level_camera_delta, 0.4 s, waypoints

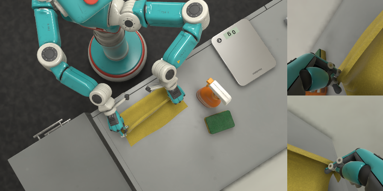R -64 960 -42, 40 86 -32, 15 -41 -90, 0, tips 9 42 78, 15 27 80, 3 47 82, -7 28 37, -14 28 33. L 107 962 63, 5 100 -7, -56 8 82, 0, tips 11 -48 69, 13 -24 78, 1 -13 72, -7 -29 37, -14 -27 34. Camera 1008, 0 100 8, 100 0 0

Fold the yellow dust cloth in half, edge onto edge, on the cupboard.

R510526485495496499500t504511493i496494496m500494498r500499500l501499501 L510529487499499499500t502496497i494510492m500501499r500501500l500500500
